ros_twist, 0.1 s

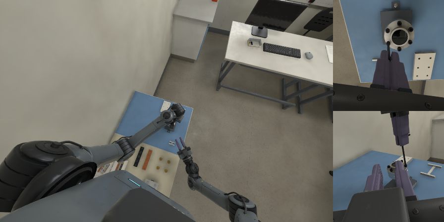R 309 -20 181, 61 79 0, 79 -61 0, 24. L 431 70 184, -1 0 -100, 7 100 0, 4. Base. Camera 207 25 1013, 29 16 -94, 47 -88 0

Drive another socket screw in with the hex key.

right_twist: {linear: {x: 0.000, y: 0.000, z: 0.000}, angular: {x: 0.00, y: 0.00, z: 0.00}}
right_gripper: {position: 0.024}
left_twist: {linear: {x: 0.000, y: 0.007, z: -0.010}, angular: {x: 0.03, y: -0.06, z: -2.05}}
left_gripper: {position: 0.000}
cmd_vel: {linear: {x: 0.000, y: 0.000}, angular: {z: 0.00}}
